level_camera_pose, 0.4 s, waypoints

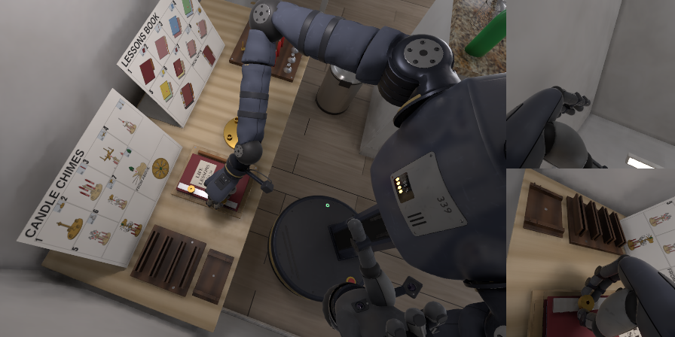R -47 845 227, 0 100 0, -76 0 -64, 15, tips 15 31 124, 23 62 124, 6 61 124, -10 40 61, -21 39 55. L 143 278 12, -30 -70 65, -11 70 70, 96, tips 15 12 123, 21 -106 124, 4 -106 125, -13 -107 122, -28 -104 102. Camera 898, 5 93 37, 100 -6 0
R488711307500600500424500436015t500500500i500500500m500500500r500500500l500500500 L536569253470430565489570570096t500500500i500500500m500500500r500500500l500500500

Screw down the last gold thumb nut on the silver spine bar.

R488711307500600500400500502001t502518494i499492498m500492498r500500497l500501497
